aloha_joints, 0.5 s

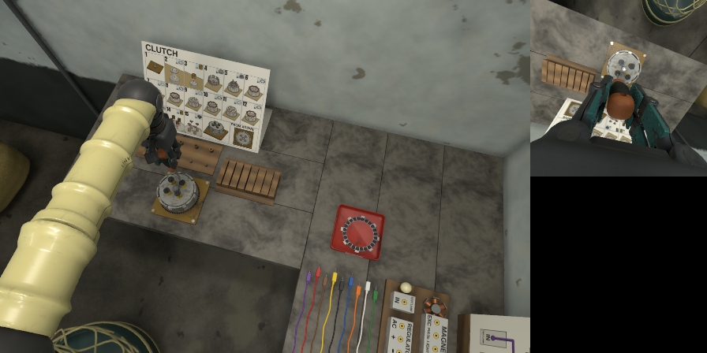R joints 147 13 21 83 -22 -71 8, 810 -176 277, -3 2 -100, -19 98 2, 31. Torso joints 481. Base. Camera 543 -581 1071, 37 17 -91, 41 -91 0
[2.568, 0.223, 0.368, 1.449, -0.375, -1.247, 0.143, 0.28, 0.481, 0.000, 0.000, 0.000]

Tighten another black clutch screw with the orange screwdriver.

[2.477, 0.367, 0.616, 1.445, -0.648, -1.360, -0.831, 0.00, 0.480, 0.000, 0.000, 0.000]
